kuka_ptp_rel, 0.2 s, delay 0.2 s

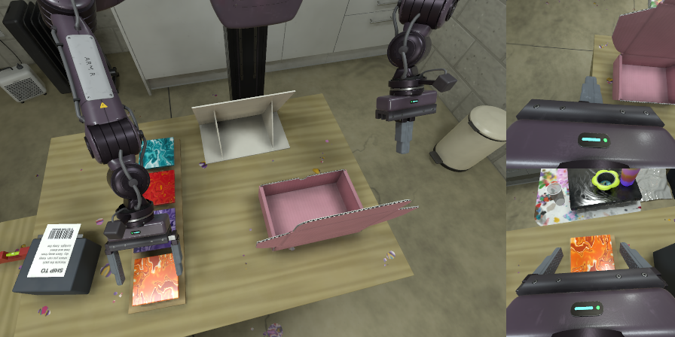R joints 97 46 -123 66 -25 -7 -62, 755 -389 75, 72 -5 -69, -7 -100 1, 110. L joints 112 48 -113 103 -57 -20 -38, 632 212 175, 64 0 -77, 0 -100 0, 0. Torso joints 690. Base. Camera 889 -203 668, -49 12 -86, 22 97 1

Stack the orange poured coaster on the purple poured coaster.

R: PTP_REL {A1 -1.30, A2 -0.40, A3 0.01, A4 -0.86, A5 1.06, A6 0.00, A7 -0.09}
